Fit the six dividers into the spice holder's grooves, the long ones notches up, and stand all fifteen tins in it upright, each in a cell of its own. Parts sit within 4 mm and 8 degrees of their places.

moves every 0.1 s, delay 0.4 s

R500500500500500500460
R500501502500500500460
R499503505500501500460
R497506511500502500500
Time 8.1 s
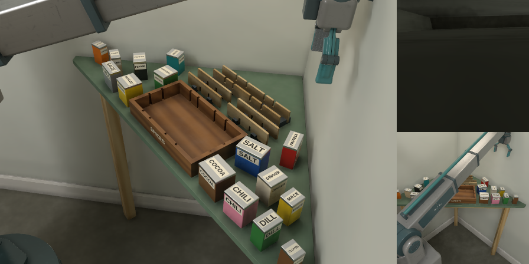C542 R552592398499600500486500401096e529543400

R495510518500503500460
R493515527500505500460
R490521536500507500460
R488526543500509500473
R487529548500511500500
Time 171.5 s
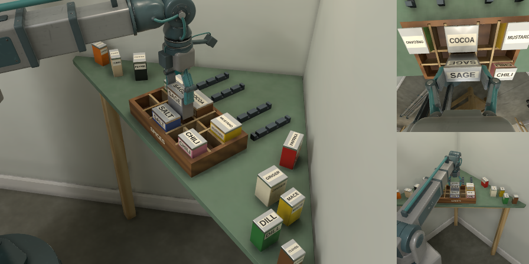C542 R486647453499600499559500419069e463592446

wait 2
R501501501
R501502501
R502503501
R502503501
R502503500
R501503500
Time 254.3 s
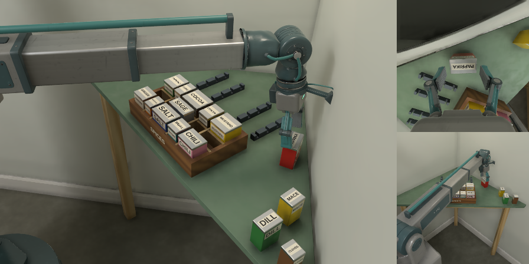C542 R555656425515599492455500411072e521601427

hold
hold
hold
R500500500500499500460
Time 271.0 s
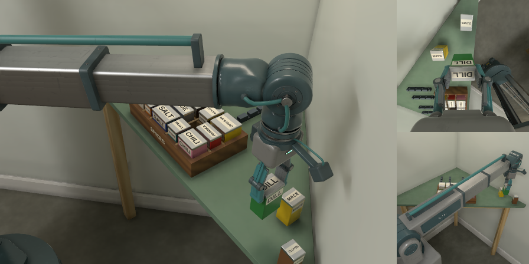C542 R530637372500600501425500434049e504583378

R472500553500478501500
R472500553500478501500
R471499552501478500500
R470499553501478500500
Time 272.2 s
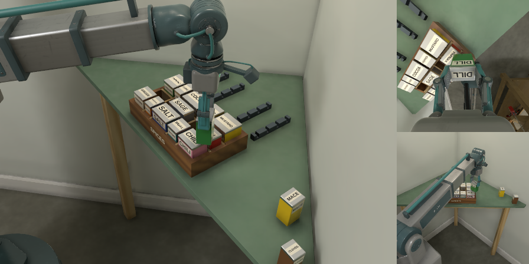C542 R502638421499600500486500401049e477584420

R471498553500478500500
R470498554500478500500
R470498554500478501500
R470499553500478501500
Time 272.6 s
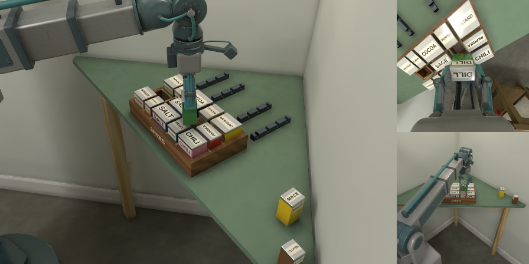C542 R492638439500600500511500401049e468584434

R471500551500479501500
R474501544501482500500
R479503536501485500500
R486509524501490500500
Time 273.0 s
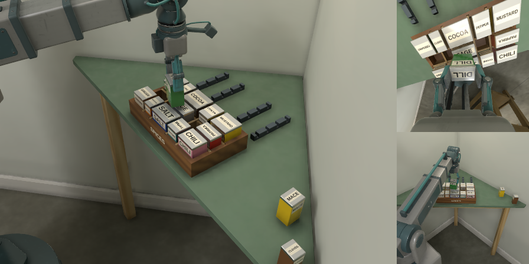C542 R482637456500600499535499406049e459584449

R492515515
R497521507
R499523504
R500521502
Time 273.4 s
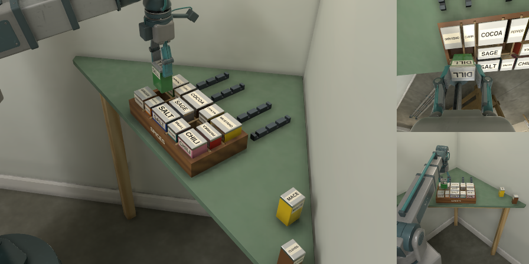C542 R474637471500600499555500416049e451584461

R500516501
hold
hold
hold
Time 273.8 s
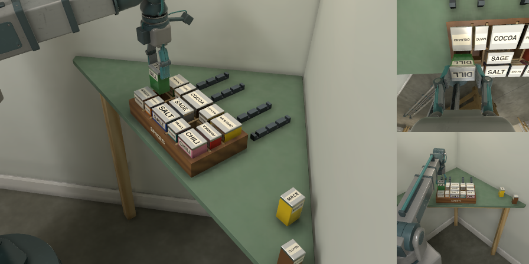C542 R472643475500600500559500419049e450589464

R500500500
hold
hold
hold
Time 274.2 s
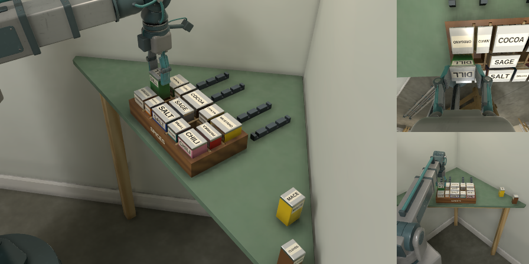C542 R472647475500600500559500419049e449593464

R500501500
R500503500
R500504500
R500505500
R500505500
R500505500
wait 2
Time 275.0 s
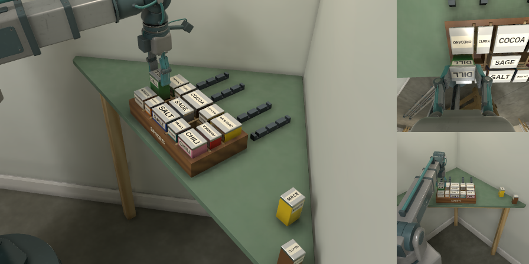C542 R472648475500600500559500419049e449593464

hold
hold
hold
hold
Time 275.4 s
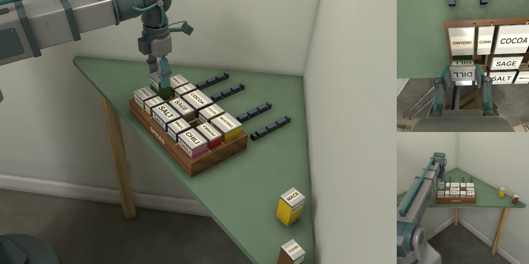C542 R472650475500600500559500419049e449595464

hold
R500503500
R500507500
R500512499
R500515499
R501517499
R501517500
R501515500
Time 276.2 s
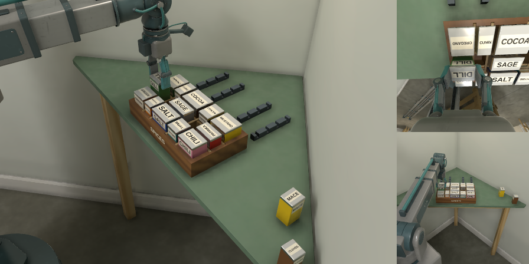C542 R472651475500600500559500419049e449595464

R500511500
R500506500
hold
hold
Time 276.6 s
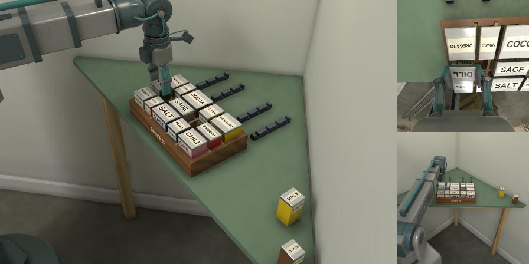C542 R472657475500600500559500419049e450600464

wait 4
R500501500500500500515
R500501500500500500510
hold
hold
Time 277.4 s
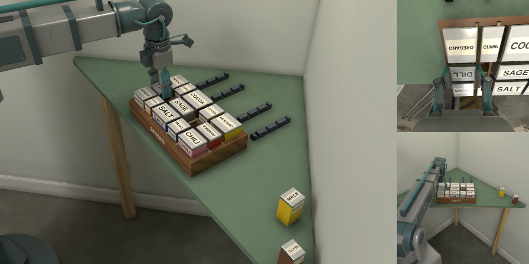C542 R472659475499600500559500419049e450602464

hold
hold
R499496500
R499491501
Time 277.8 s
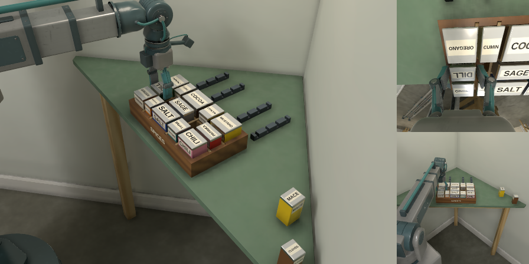C542 R472659475499600500559500419059e450602464

R499482501
R502475499
R509474490
R518478478
R526485464
R531492454
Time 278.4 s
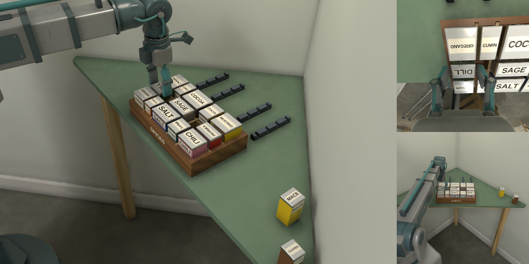C542 R472655475500600500559500419059e449600464

R534497448
R536501447
R536501447
R536501448
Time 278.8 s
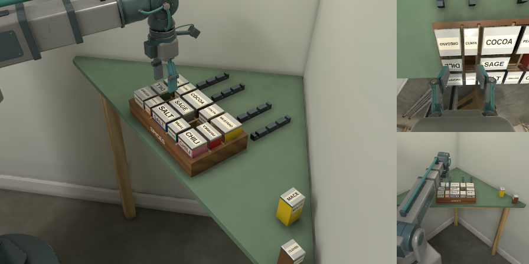C542 R477649468499600500559500419059e453594460

R535500448
R536500449
R537500449
R538499449
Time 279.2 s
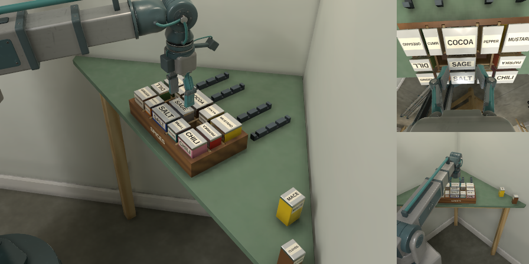C542 R489648451499600500559501419059e464593446

R537499448
R536499447
R535499446
R535500445
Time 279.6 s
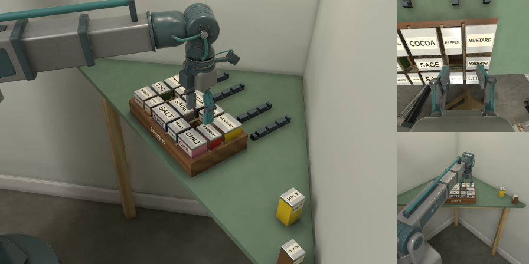C542 R501648434499600500559501419059e475593432

R536500447
R537500448499499500500
R536499450
R535498450
